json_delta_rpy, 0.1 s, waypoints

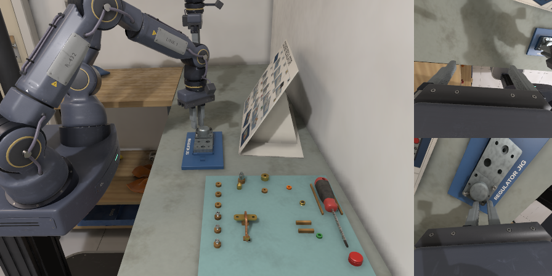R 430 158 912, -1 0 -100, -79 -61 1, 16. L 424 416 1101, 0 0 -100, 0 -100 0, 110. Base. Camera 498 -761 1350, -4 88 -47, 100 2 -4

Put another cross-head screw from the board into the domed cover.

{"right": {"position": {"x": 4.3, "y": -15.3, "z": 9.7}, "rotation": {"roll": -0.3, "pitch": -0.3, "yaw": -0.1}}, "left": {"position": {"x": 0.2, "y": -0.8, "z": 0.2}, "rotation": {"roll": 0.1, "pitch": -0.1, "yaw": 0.0}}, "base": {"forward": 0.2, "left": 0.7, "turn_left": 0.0}}
